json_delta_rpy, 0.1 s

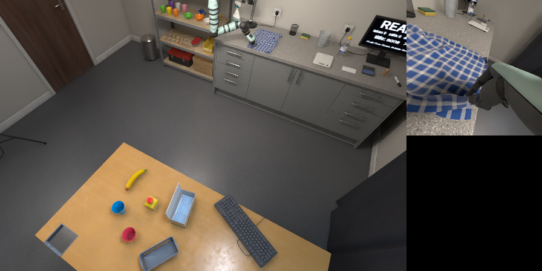R 382 190 106, -3 25 -97, 100 -5 -5, 0, tips 13 40 124, 21 51 126, 5 45 63, -12 43 56, -28 40 51. Base. Camera 1042 -2018 1442, -30 51 -80, 87 50 0

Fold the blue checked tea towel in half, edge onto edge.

{"arm": {"position": {"x": -7.2, "y": 0.5, "z": 0.0}}}
